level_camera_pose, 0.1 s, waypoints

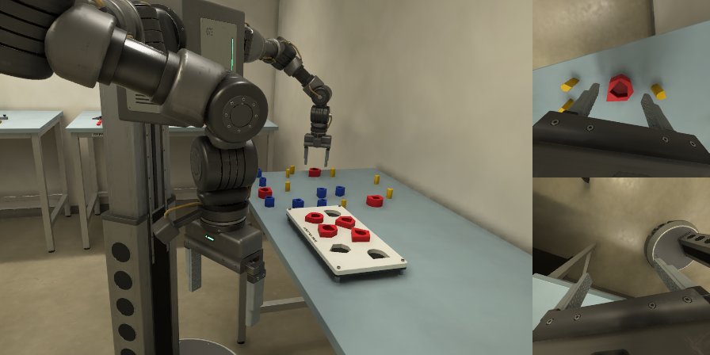R -49 350 494, 0 100 0, -77 0 64, 110. L 233 451 1619, 0 100 0, 98 0 -21, 74. Base. Camera 1357, 1 31 95, 100 -4 0
R488587373500600500423500564110 L558613655500600500598500479074 B500500500

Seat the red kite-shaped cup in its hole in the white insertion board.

R488588374500600500423500564110 L558619655500600500598500481060
